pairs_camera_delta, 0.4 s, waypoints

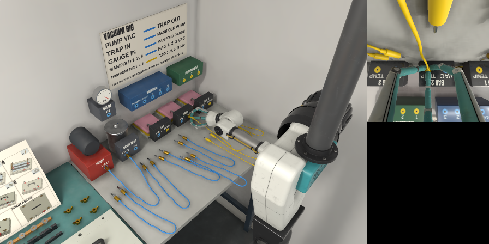R 49 -24 1691, -61 -5 79, -79 -6 -61, 7, tips 0 -10 198, 9 5 199, -8 5 198. Base. Camera 1101, 0 -77 -64

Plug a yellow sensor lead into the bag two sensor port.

position x=-5 y=-3 z=+6 rotation rx=-0.1 ry=+0.1 rz=+0.0 grip=+20 thumb thumb_x=+0 thumb_y=+23 thumb_z=-9 index index_x=-29 index_y=-18 index_z=-16 middle middle_x=+27 middle_y=-17 middle_z=-13 | base forward=+0 left=+0 turn_left=+0.0
